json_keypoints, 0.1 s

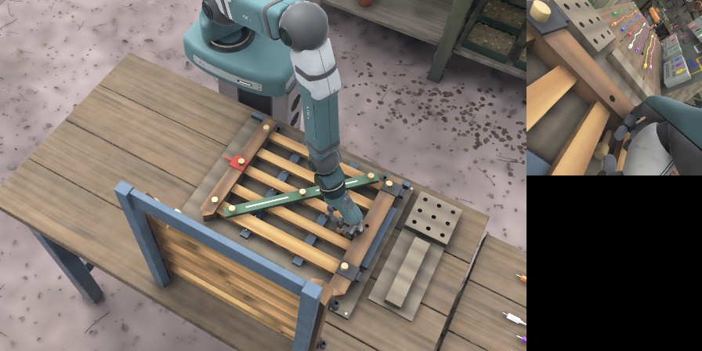R 277 464 38, 17 -13 -98, 16 98 -10, 13, tips 18 28 106, 17 69 108, 6 43 74. Base. Camera 965 632 1397, -46 -27 -85, -50 87 0
{"arm": {"points": [256.7, 478.9, 155.5, 274.8, 447.1, 40.0, 280.0, 480.0, 36.6], "thumb": [17.6, 27.7, 106.3], "index": [16.9, 68.8, 108.1], "middle": [6.4, 43.4, 74.2]}, "base": [0.0, 0.0, 0.000]}

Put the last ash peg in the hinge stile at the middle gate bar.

{"arm": {"points": [253.3, 473.2, 153.8, 276.1, 446.7, 37.8, 280.7, 479.8, 35.9], "thumb": [17.7, 27.9, 106.4], "index": [16.9, 67.5, 107.9], "middle": [6.3, 43.8, 73.9]}}
